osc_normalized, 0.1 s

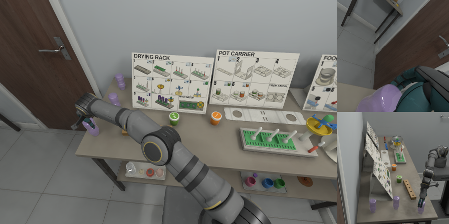R 408 574 94, 0 0 -100, 56 83 0, 60, tips 13 2 104, 17 75 105, 3 76 105. Base. Head 5 50. Camera 16 167 679, 64 5 -77, 9 -100 0

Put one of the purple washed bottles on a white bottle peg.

[0.000, 0.000, 0.000, 0.000, 0.000, 0.000, -0.27, 0.000, 0.013, 0.000, 0.000, -0.014, 0.000, 0.000, -0.012, 0.000, 0.000, 0.000, 0.000, 0.000, 0.000]
